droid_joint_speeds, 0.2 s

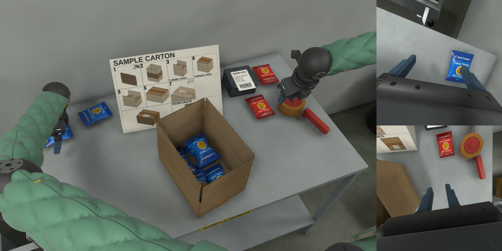R joints 90 54 -110 125 -117 70 78, 661 -217 282, 26 0 -97, 0 -100 0, 31. L joints 75 41 -104 56 -106 72 119, 935 552 108, -3 34 -94, 100 9 0, 110. Torso joints 861. Base. Camera 109 385 1110, 55 -25 -80, -39 -92 2

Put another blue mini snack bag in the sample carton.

[0.00, 0.00, 0.00, 0.00, 0.00, 0.00, 0.00, 0.72, 0.00, 0.00, 0.00, 0.00, 0.00, 0.00, 0.00, 0.00, 0.000, 0.119, 0.000, 0.00]
